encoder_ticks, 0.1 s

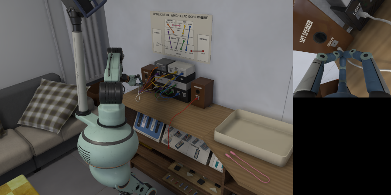R joints -48 65 71 84 -49 121, 591 429 81, 84 -13 -52, -54 -10 -84, 2, tips 0 -6 145, 8 6 140, -8 7 139. Torso joints 277. Base. Camera -712 -991 923, 61 65 -45, 70 -71 -7
1507,2783,2852,3000,1486,3429,2,0,-6,145,8,6,140,-8,7,139,277,0,0,2048

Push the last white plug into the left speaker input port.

1507,2790,2840,3000,1480,3430,0,0,-2,143,-1,3,134,2,3,132,277,0,0,2048
